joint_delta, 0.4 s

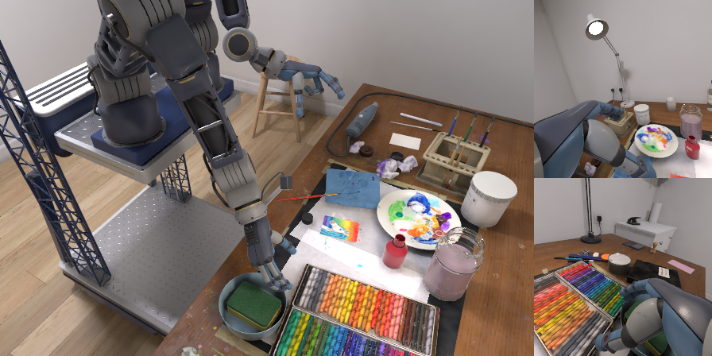R joints 28 45 16 122 30 -39 34, 727 -285 102, 58 25 -78, 29 -95 -8, 65, tips 12 0 104, 20 78 105, 5 78 105, -9 34 55. L joints -16 13 13 141 57 -50 19, 647 15 288, 63 -28 -72, -62 -74 -25, 81, tips 13 11 103, 20 -89 104, 5 -89 105, -9 -34 55. Torso joints 526. Camera 914 -693 734, -37 65 -67, 87 49 -1

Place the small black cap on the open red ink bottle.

R563559578469309467568501t500499500i500500500m500500500r500500500 L498590490452427553406500t500500500i500500500m500500500r500500500
